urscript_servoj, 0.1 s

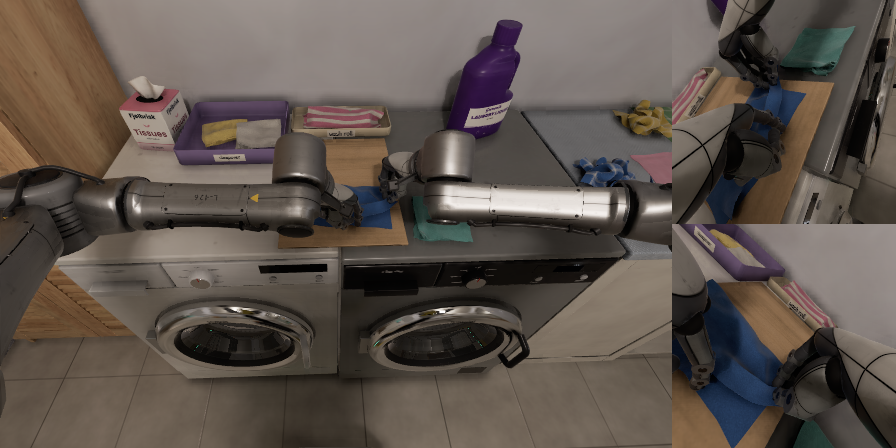R joints 60 53 -76 115 32 -61 71, 661 -124 38, 7 3 -100, 95 29 7, 0, tips 18 47 132, 25 62 135, 7 60 134, -11 57 131. L joints 64 38 -73 119 48 -76 60, 556 1 29, -16 11 -98, -81 55 19, 0, tips 27 -85 102, 31 -118 131, 5 -44 70, -11 -41 63. Torso joints 706. Base. Head 0 49. Camera 134 -1 552, 66 0 -75, 0 -100 0
servoj([1.0543, 0.9263, -1.3243, 2.0019, 0.5547, -1.0579, 1.2477]) # right
rq_move(255) # right
set_thumb([0.018, 0.047, 0.132]) # right
set_index([0.025, 0.062, 0.135]) # right
set_middle([0.007, 0.060, 0.134]) # right
set_ring([-0.011, 0.057, 0.131]) # right
servoj([1.1083, 0.6630, -1.2775, 2.0737, 0.8362, -1.3314, 1.0403]) # left
rq_move(255) # left
set_thumb([0.027, -0.085, 0.102]) # left
set_index([0.031, -0.118, 0.131]) # left
set_middle([0.005, -0.044, 0.070]) # left
set_ring([-0.011, -0.041, 0.063]) # left
set_torso([0.706])
set_base([0.000, 0.000, 0.0000])
set_head([0.0002, 0.8514])

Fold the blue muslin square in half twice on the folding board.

servoj([1.0579, 0.9227, -1.3233, 2.0029, 0.5658, -1.0694, 1.2535]) # right
set_thumb([0.018, 0.059, 0.127]) # right
set_index([0.023, 0.051, 0.131]) # right
set_middle([0.007, 0.057, 0.132]) # right
servoj([1.1101, 0.6604, -1.2793, 2.0691, 0.8422, -1.3338, 1.0380]) # left
set_middle([0.006, -0.043, 0.069]) # left
